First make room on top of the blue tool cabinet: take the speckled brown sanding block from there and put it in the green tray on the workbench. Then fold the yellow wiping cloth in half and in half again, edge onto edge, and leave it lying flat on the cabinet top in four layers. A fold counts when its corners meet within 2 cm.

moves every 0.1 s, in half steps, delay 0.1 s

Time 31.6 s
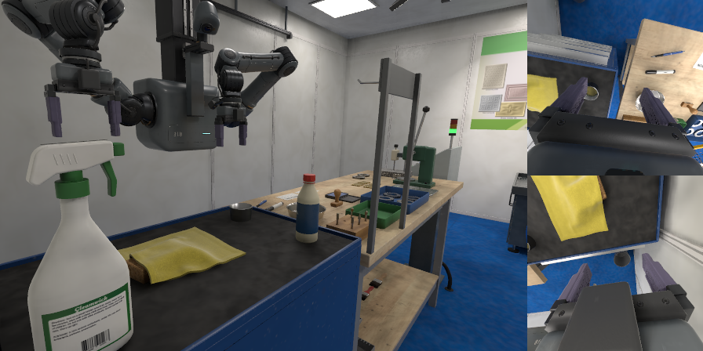C510 R412507397501600500432501427094e355433444 L473519501501600500568500574094e519436559

hold
R502500500
R504500501 B501500498
R507500503500498500500 B502500495
R511500504500496500500 B503501492
R515500505500496500500 B504501490
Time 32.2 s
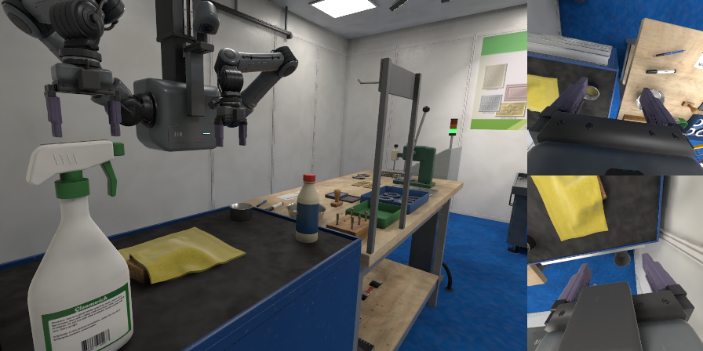C510 R412507397501600500432501427094e355432444 L473519500501600500568500573094e520436558

R520500506500496500500 B505501489
R520498506500494500500 B506501487
R522500506500494500500 B507501484
R526500507500492500500 B508501482
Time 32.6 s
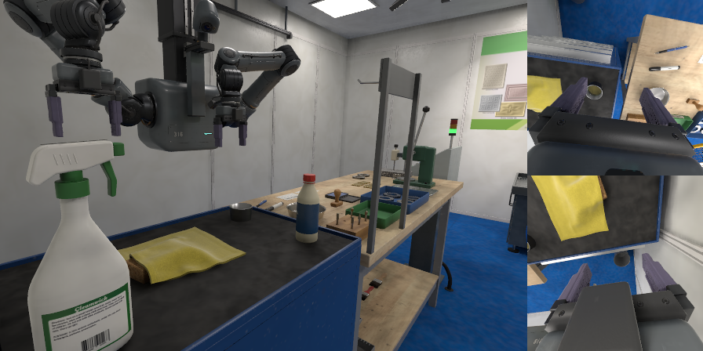C510 R412507397501600500432500427094e355432444 L473519496501600500571500570094e521436553

R528500509500492500500 B508501481
R531500510500492500500 B509502480
R531500512500492500500 B509502479
R533500512500492500500 B509502478
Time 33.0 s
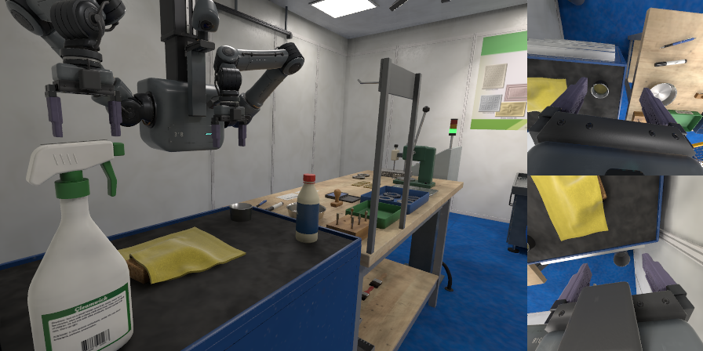C510 R412507397501600500432500427094e356431445 L472519491501600500575500566094e524436544

R533500510500490500500 B510501477
R533500512500490498500 B510501477
R535500511500490498500 B510502477
R533500512500490500500 B510502477
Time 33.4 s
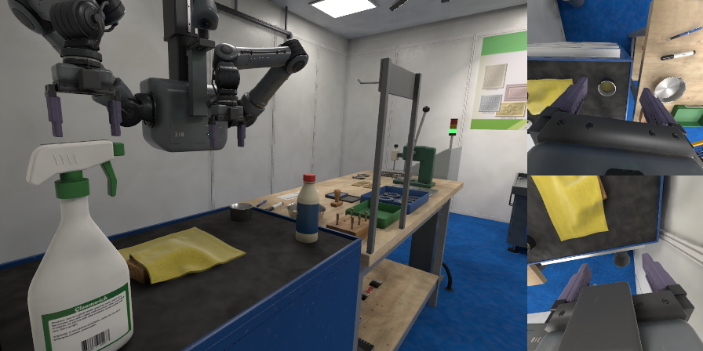C510 R412507397502600499432500427094e356429446 L471519484501600500580500561094e527436534

R533500512502492500500 B510502477
R533498510500492500500 B510501478
R531500510500492500500 B510501478
R531500510500492500500 B509502479
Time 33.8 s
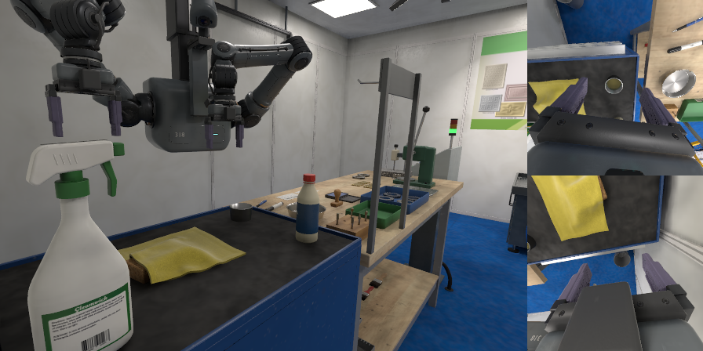C510 R412507397501600499432500427094e357428447 L470519478501600500584500555094e529436524

R528500509500492500500 B508502481
R526500509500492500500 B507501483
R522500508500494500500 B507501484
R520500506500494500500 B506501486
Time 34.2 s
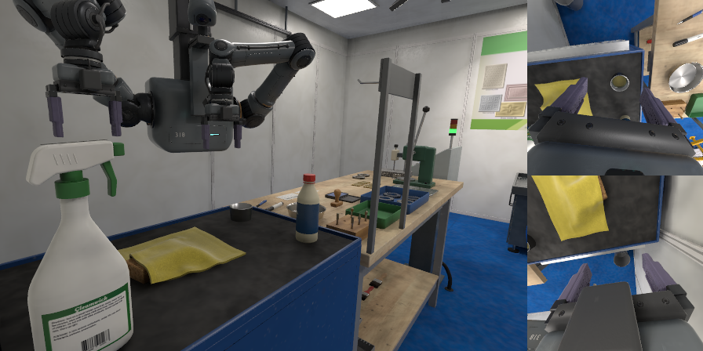C510 R412507397501600499432500427094e357427448 L468519473501600500587500550094e530436515

R518500507 B505501488
R515500505500496500500 B505501490
R511500504500496500500 B504501492
R509500502 B502500494
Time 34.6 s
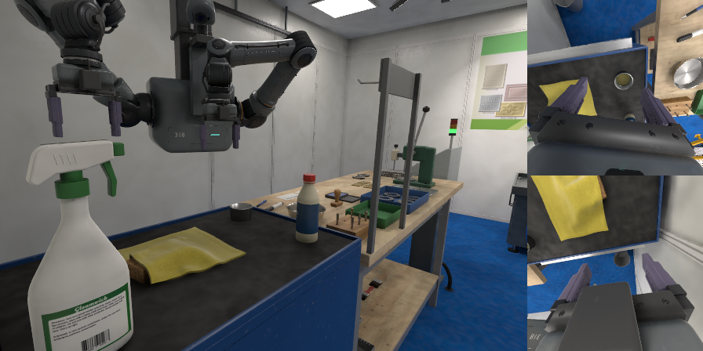C510 R412507397501600499432500427094e358427449 L467519470501600500588500547094e530436509

R505500503
hold
hold
hold
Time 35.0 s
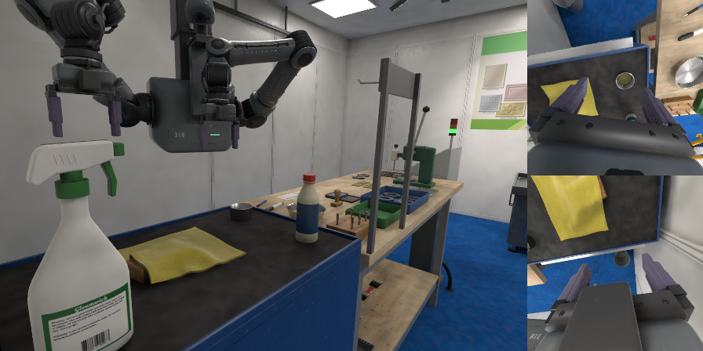C510 R412507397501600499432500427094e357427449 L467519469500600500589500546094e530436508

hold
L500508492500492500500e492494502
L500514482500482500500e486488501
L502518477500476500500e482486500
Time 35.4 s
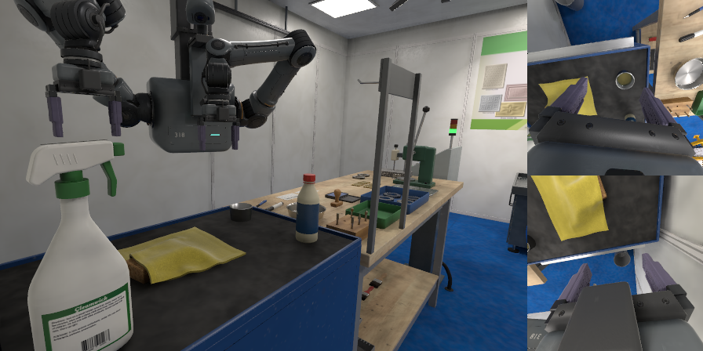C510 R412507397501600499431500427094e358427449 L467520468501600500587500550094e530436508

L501520475500476500500e481488498
L501522473500474500500
L500522471500472500500
L502524471500470500500
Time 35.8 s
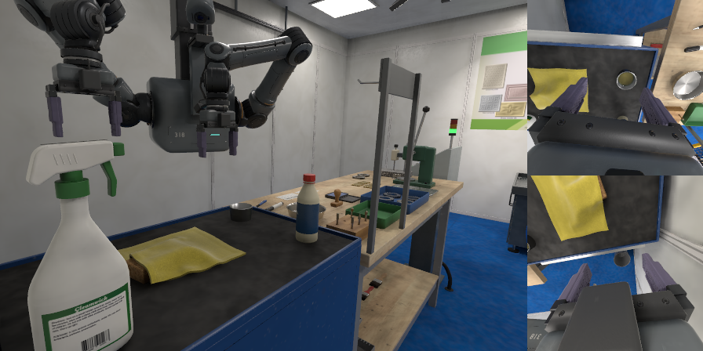C510 R412507397501600499431500427094e357427449 L467525462501600500575499566094e526434507

L502528471498468500500
L502528469498468500500
L501528465500468500500
L503528465500466500500
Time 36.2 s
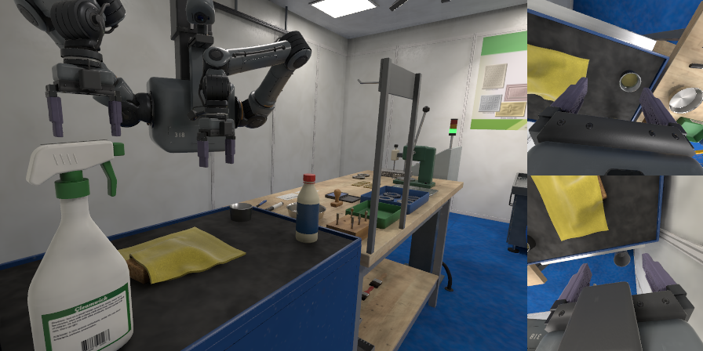C510 R412507397501600499431500427094e358427449 L468530455500600500557500582094e524439501

L503528465500464500500
L501528465498464500500
L501530465498464500500
L501530465500464500500
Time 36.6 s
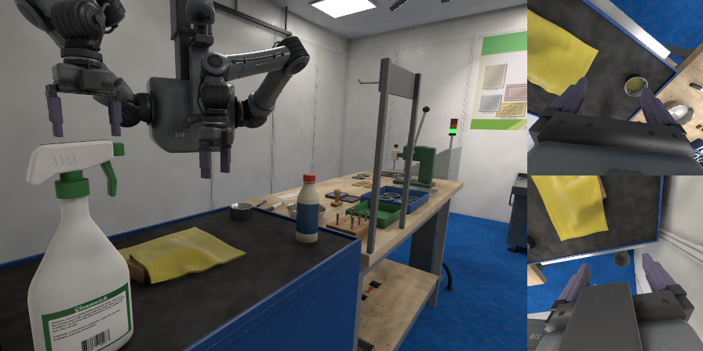C510 R412507397501600499431500427094e358427449 L469537448500600500533500595094e522445496

L503530463500464500500
L503530465500464500500
L504530467500462500500
L503530465500462498500
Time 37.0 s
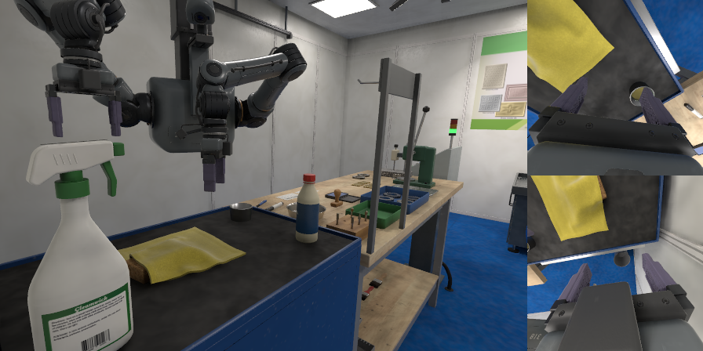C510 R412507397501600499431500427094e358427449 L470543440500600501505499600094e520451491

L503530463498464498500
L503530463498464500500
L503528465500464500500
L501528465500466500500
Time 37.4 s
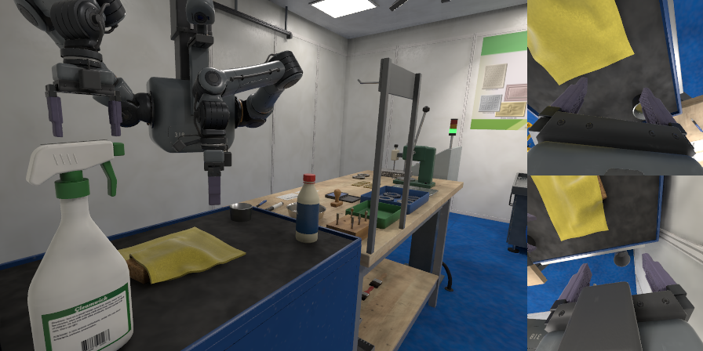C510 R412507397501600499431500427094e358427449 L470550432500600501476499597094e516457486

L499528465498468500500
L502526469498468500500
L502524471500468500500
L502524471500470500500
